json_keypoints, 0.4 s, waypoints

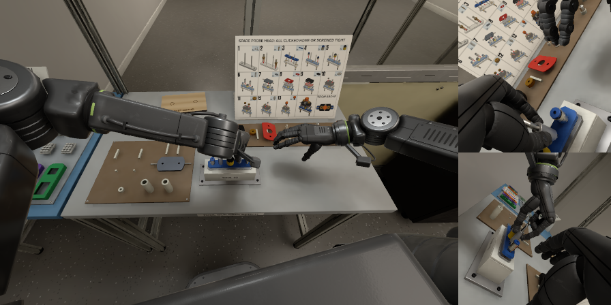R 389 -260 115, 16 39 -91, 36 83 42, 81, tips 13 -10 103, 18 89 104, 3 90 105, -11 90 102, -24 88 86. L 419 -118 102, 1 -1 -100, -79 61 -1, 3, tips 14 -27 105, 13 -49 105, 6 -37 52, -8 -34 49, -17 -32 46. Base. Head -13 53. Camera 124 -18 535, 58 -13 -80, -23 -97 0
{"right": {"points": [368.9, -306.9, 223.8, 370.7, -302.1, 93.8, 406.7, -218.3, 136.4], "thumb": [12.6, -10.4, 103.3], "index": [17.7, 89.0, 104.2], "middle": [3.3, 89.7, 105.3], "ring": [-10.5, 89.9, 102.2], "little": [-23.6, 87.9, 85.7]}, "left": {"points": [417.9, -117.6, 221.8, 409.6, -111.3, 101.7, 427.8, -125.2, 101.9], "thumb": [13.7, -27.4, 104.6], "index": [13.3, -48.7, 104.8], "middle": [5.5, -37.1, 51.8], "ring": [-7.8, -33.6, 49.3], "little": [-16.9, -31.7, 45.6]}, "base": [0.0, 0.0, 0.000], "head": [-0.228, 0.931]}

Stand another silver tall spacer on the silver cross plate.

{"right": {"points": [369.7, -307.7, 223.3, 371.3, -302.9, 93.3, 407.4, -219.1, 135.8], "thumb": [12.5, -10.3, 103.3], "index": [17.8, 89.0, 104.3]}, "left": {"points": [417.3, -118.8, 213.2, 410.1, -113.1, 93.2, 426.0, -125.2, 93.3], "thumb": [14.0, -39.3, 101.0], "index": [14.3, -42.8, 102.9], "middle": [5.6, -36.3, 54.0], "ring": [-7.9, -33.7, 48.9], "little": [-17.9, -31.7, 45.6]}, "base": [0.1, 0.0, 0.000], "head": [-0.227, 0.930]}
